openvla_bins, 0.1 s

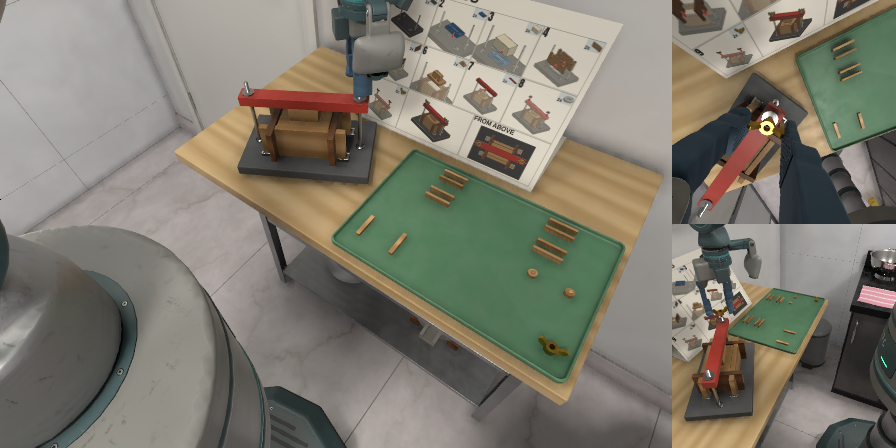R 46 -238 712, 5 60 80, 18 78 -60, 42. Camera 1412, -5 -60 -80

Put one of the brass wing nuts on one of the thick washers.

128 128 129 128 128 128 102
